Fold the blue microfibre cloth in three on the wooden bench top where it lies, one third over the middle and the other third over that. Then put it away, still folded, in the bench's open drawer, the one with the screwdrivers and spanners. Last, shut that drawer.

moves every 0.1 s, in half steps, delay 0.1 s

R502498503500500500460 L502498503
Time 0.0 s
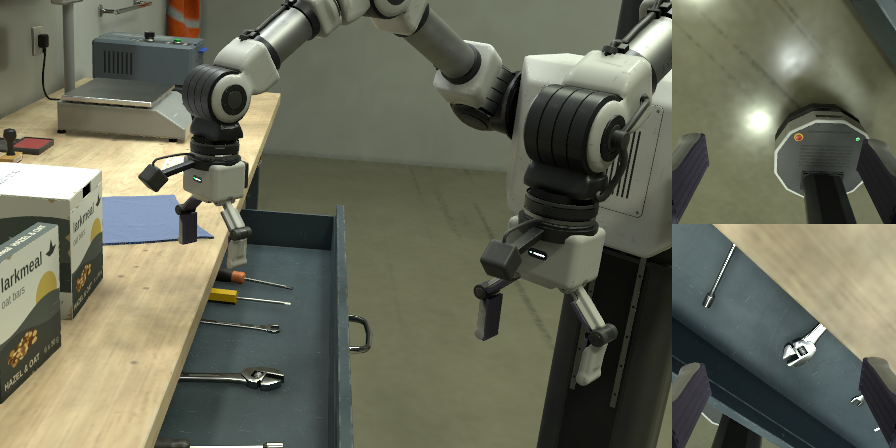C518 R464599507500600500429500571096e514507557 L551584419500600500429500571096e604501472

R494500513498502501460
R482504529499504503460
R463510552498508504460 L501498502
R450512572496510505469
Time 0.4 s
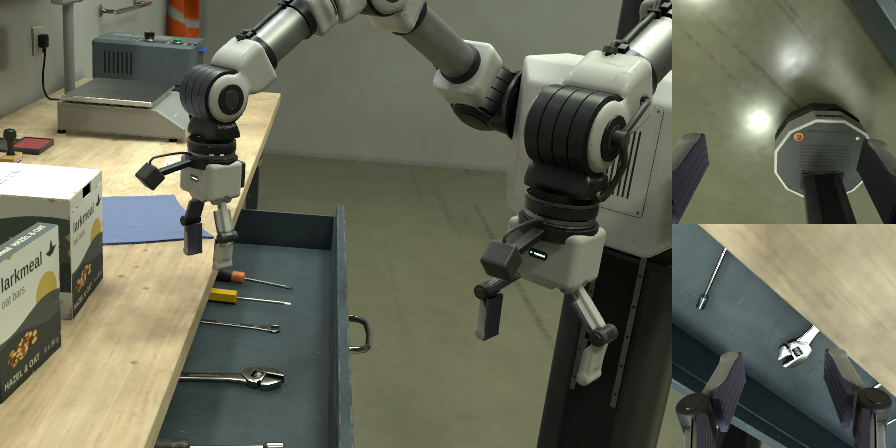C518 R461599510499600500431499572044e512506559 L551584419500600500429500571096e604501472

R441514584494512506500
R439516590495514508500
R438516591498514508500
R438516591498514508500
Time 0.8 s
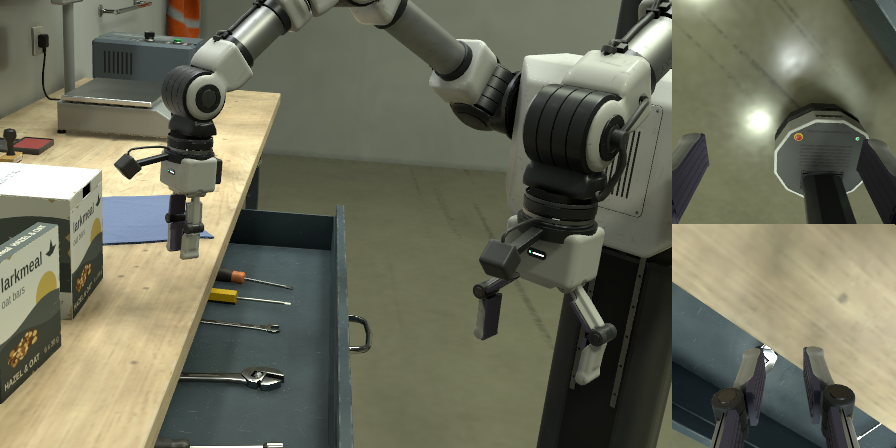C518 R450603526495600496437500578027e504505570 L551584419500600500429500571096e604501472

R437516589496514509500
R437516589495514508500
R437514589495514508500
R437514589498514508500
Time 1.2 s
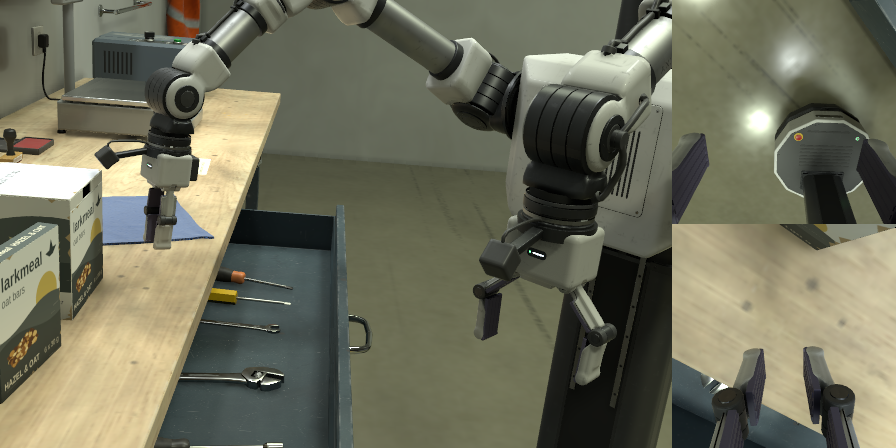C518 R437606544491599493444500583027e495506585 L551584419500600500429500571096e604501472

R438514591498514508500
R438516591498514508500
R440514587498514508500
R443514580498514508500
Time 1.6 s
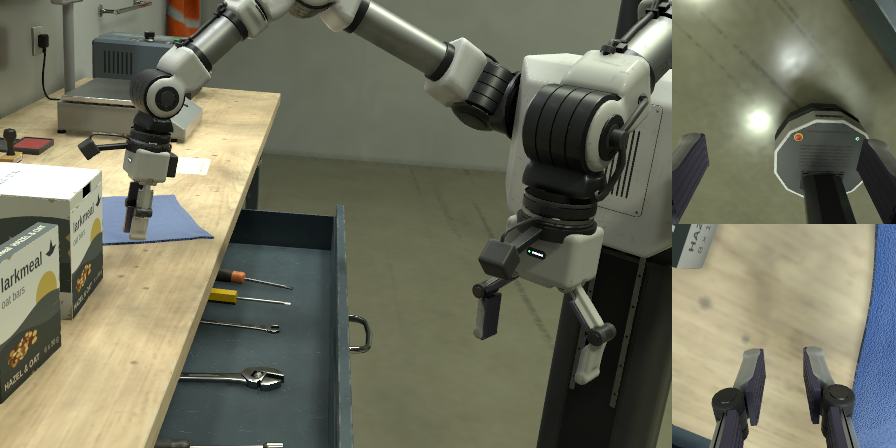C518 R426609560486599492451500587027e489511599 L551584419500600500429500571096e604501472

R455510566498512508500
R468506547499508505500
R483502526
R494498513501502502500
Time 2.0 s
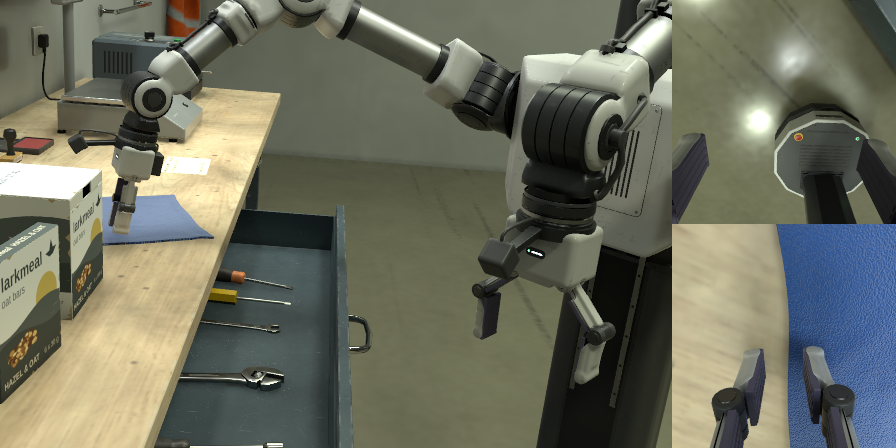C518 R416612574482598491458501591027e485516609 L551584419500600500429500571096e604501472

L504500500
R503496501
hold
R505500501
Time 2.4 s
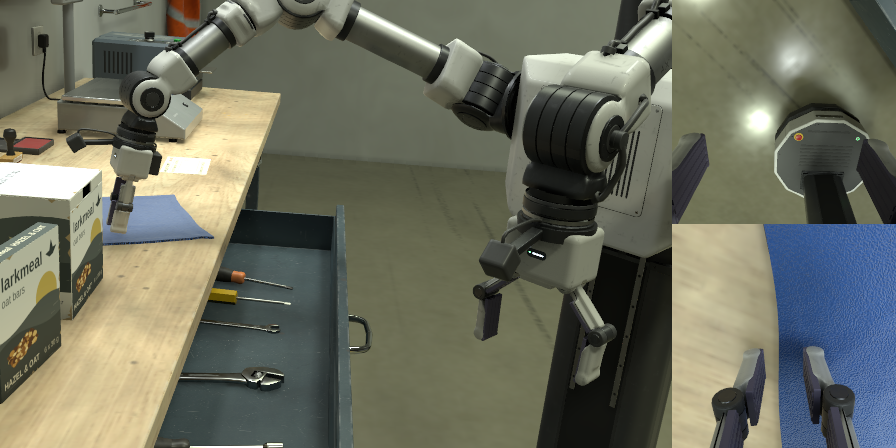C518 R415612574481598491459500591027e485516610 L551585419500600500429500571096e604501471

R514512503
R523524507
R521532508
R515528505
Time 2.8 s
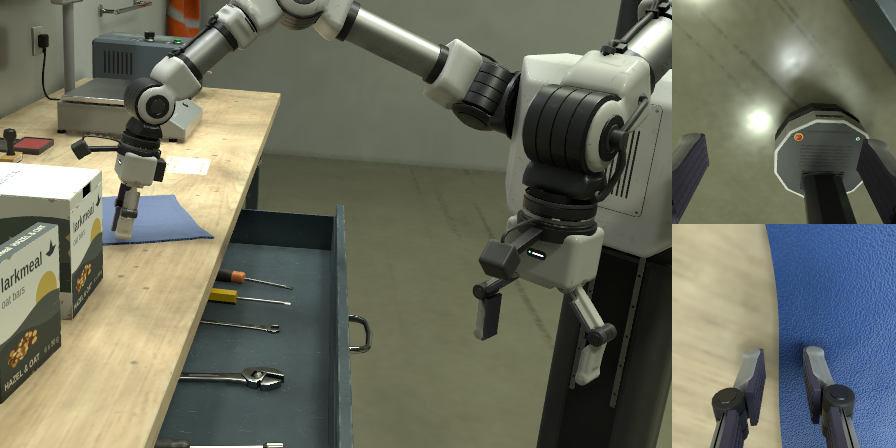C518 R417616575481598492459500591027e485517610 L551584419500600500429500571096e604501472

R507516503
hold
hold
hold
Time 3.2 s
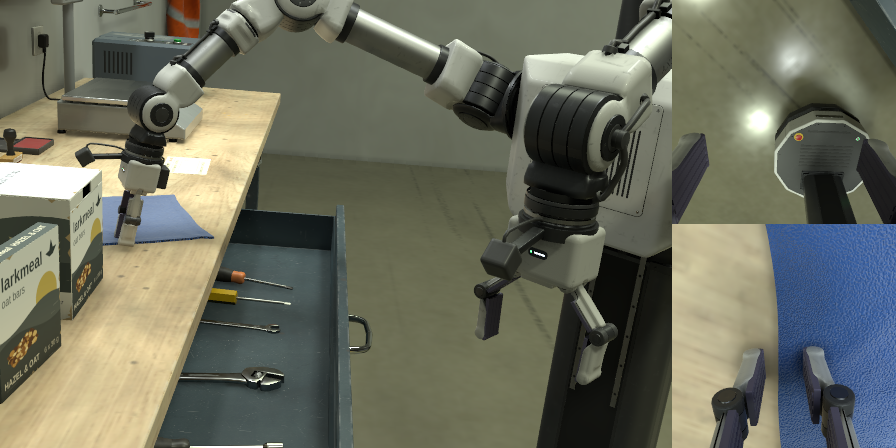C518 R418618575481598492459500591027e484518611 L551584419500600500429500571096e604501471

R505506501500500500473
hold
hold
hold
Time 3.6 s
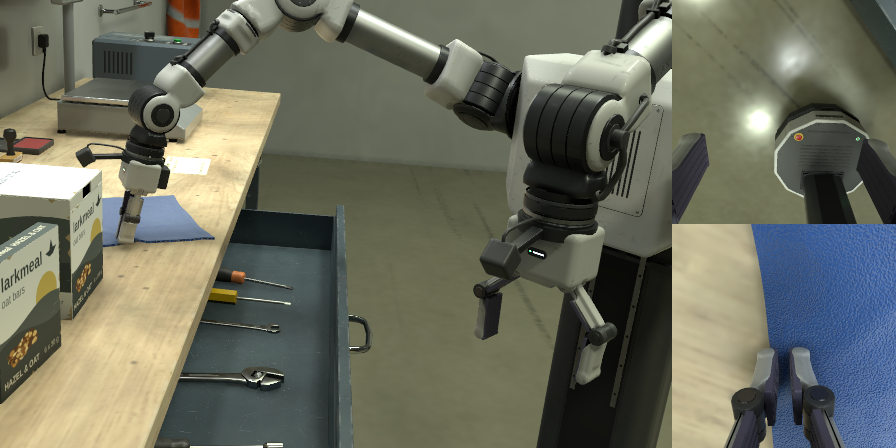C518 R418618576480598492459499591003e484518611 L551584419500600500429500571096e604501471

R502500503
R497488514
R491474524
R486464536
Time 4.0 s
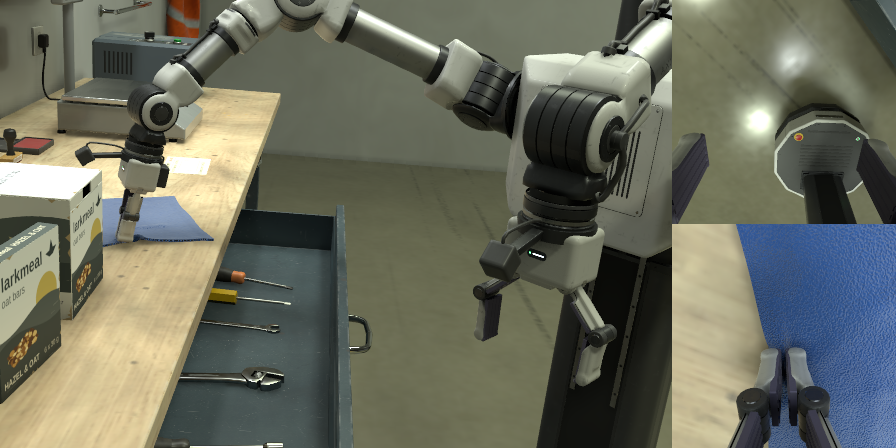C518 R417618577481598492459500591003e484518611 L551585419500600500429500571096e604501471

R486464543
R484472547
R480480549
R479488550
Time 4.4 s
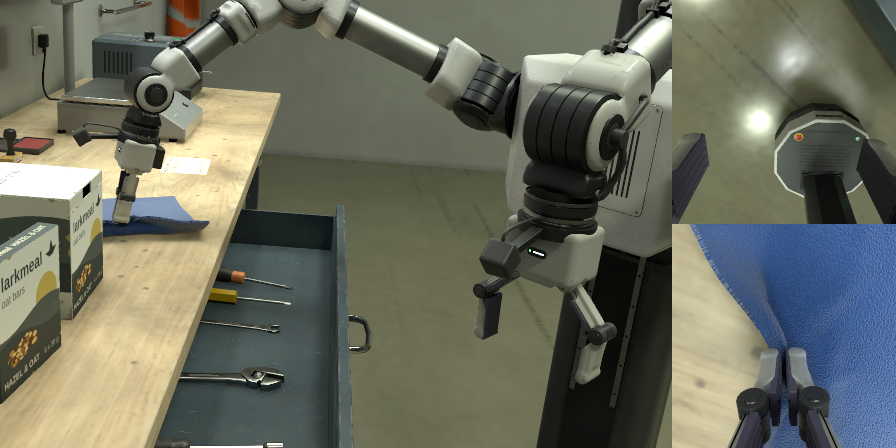C518 R414612586481598491459500591003e485517619 L551584419500600500429500571096e604501472

R480492552
R481498551
R480500552
R480508552
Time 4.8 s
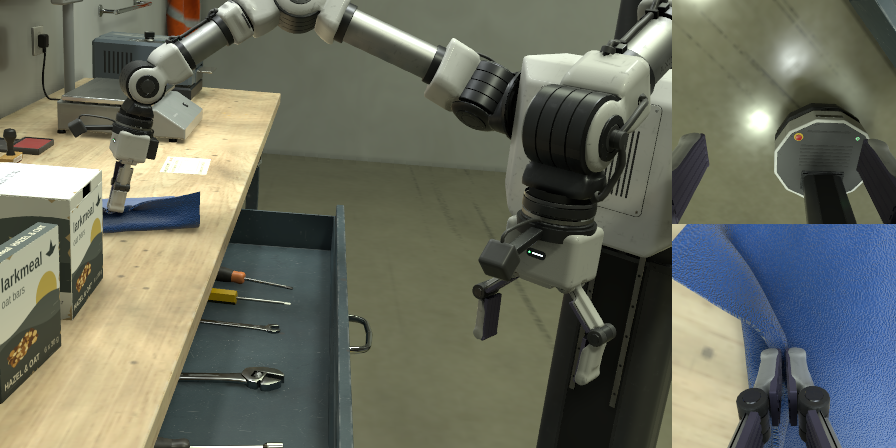C518 R409611594481598491459500591003e484519625 L551584419500600500429500571096e604501471

R481512551
R484516544
R488514535
R493506520
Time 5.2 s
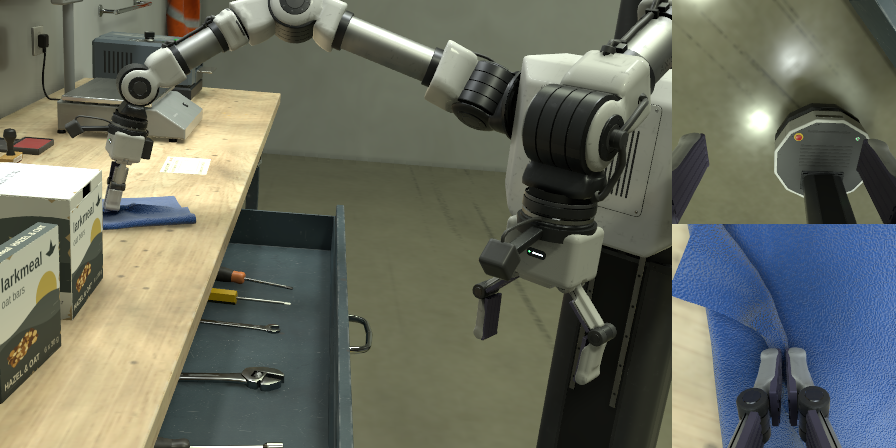C518 R405614605481598491459500591003e483524629 L551584419500600500429500571096e604501471

hold
hold
hold
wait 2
R508496502
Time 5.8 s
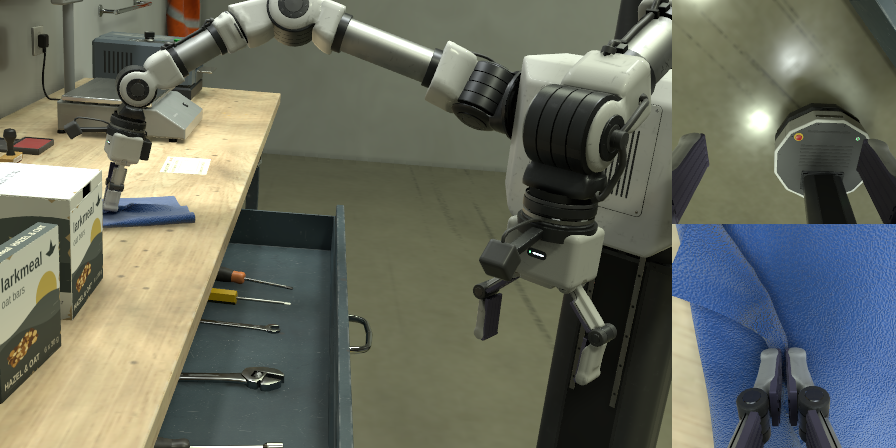C518 R404615607481598492459500591003e483525630 L551584419500600500429500571096e604501471

R508494502
hold
hold
hold
R504498500500500500523
